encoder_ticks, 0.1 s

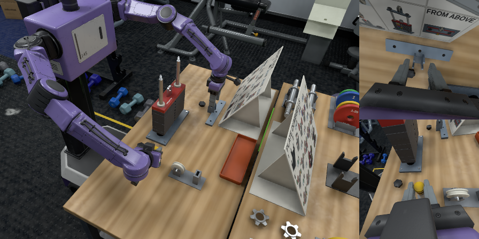R joints 95 38 44 53 27 -92 -90, 581 -240 834, -15 81 -57, 98 18 0, 24. L joints 96 10 50 40 -30 -84 -134, 668 175 815, 0 0 -100, -1 -100 0, 46. Torso joints 689. Base. Camera 923 -804 1631, -29 66 -69, 90 44 5
3134,2480,2548,2657,2351,997,1021,24,3142,2161,2614,2506,1705,1093,518,46,689,0,0,2048

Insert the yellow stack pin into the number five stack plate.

3172,2493,2544,2684,2347,990,1047,0,3142,2161,2614,2507,1705,1093,519,46,689,0,0,2048
